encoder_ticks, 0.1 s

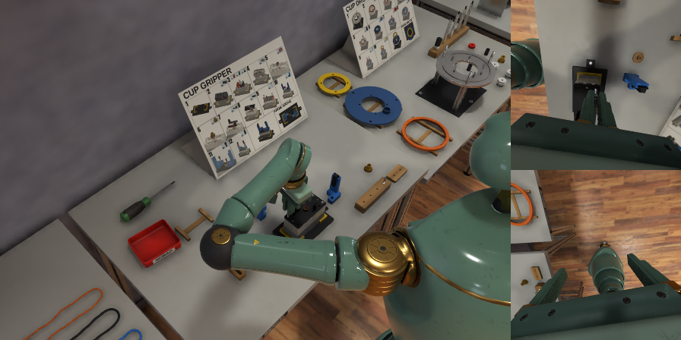R joints 141 84 -111 131 -119 130 -129, 330 -360 233, -1 0 -100, -77 -64 0, 110. L joints 97 73 -87 127 -126 111 130, 387 317 129, 0 0 -100, 92 39 0, 8. Torso joints 305. Base. Camera -325 598 1184, 62 -17 -76, -26 -97 0
3651,3003,788,3537,692,3526,583,110,3149,2881,1053,3489,617,3306,3532,8,305,0,0,2048

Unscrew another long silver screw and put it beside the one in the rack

3650,3003,787,3537,692,3525,584,110,3233,2878,1036,3484,647,3360,3503,0,305,0,0,2048
